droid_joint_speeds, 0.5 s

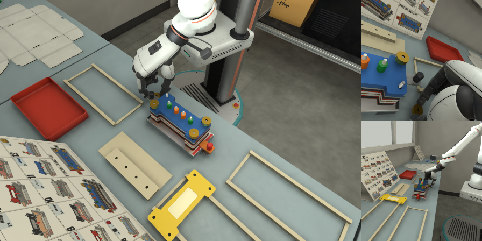R joints -52 4 128 -66 51 89, 438 302 22, 0 0 -100, 97 -23 0, 9, tips 23 45 177, 23 86 178, 9 65 89, -14 61 80, -31 60 72. Torso joints 428. Base. Camera 632 753 561, -32 -48 -82, -85 53 2

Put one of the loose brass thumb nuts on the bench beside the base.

[0.00, 0.00, 0.00, 0.00, 0.00, 0.00, 0.86, -0.004, -0.036, 0.006, -0.004, 0.040, 0.007, 0.000, -0.004, 0.009, 0.001, -0.003, 0.010, -0.001, -0.004, 0.006, 0.000, 0.000, 0.000, 0.000]
